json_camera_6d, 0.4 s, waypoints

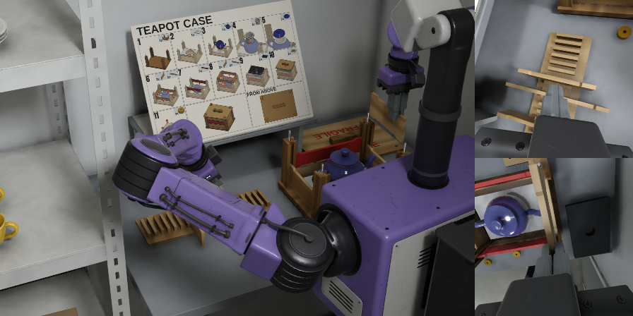R 376 -105 1836, -1 84 54, 91 -22 35, 6. L -51 56 1800, 33 44 84, 46 70 -55, 0. Base. Camera 1133, 1 -84 -54
{"right": {"position": [0.376, -0.105, 1.836], "rotation": [-0.408, -0.496, 0.766, 0.913, -0.215, 0.346], "gripper": 0.006}, "left": {"position": [-0.051, 0.056, 1.800], "rotation": [0.825, -0.565, -0.032, 0.458, 0.699, -0.549], "gripper": 0.000}, "base": [0.000, 0.000, 0.000]}

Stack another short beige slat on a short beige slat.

{"right": {"position": [0.380, -0.093, 1.847], "rotation": [-0.408, -0.498, 0.765, 0.913, -0.219, 0.345], "gripper": 0.000}, "left": {"position": [-0.052, 0.056, 1.800], "rotation": [0.824, -0.565, -0.032, 0.458, 0.699, -0.549], "gripper": 0.000}, "base": [0.000, 0.000, 0.000]}
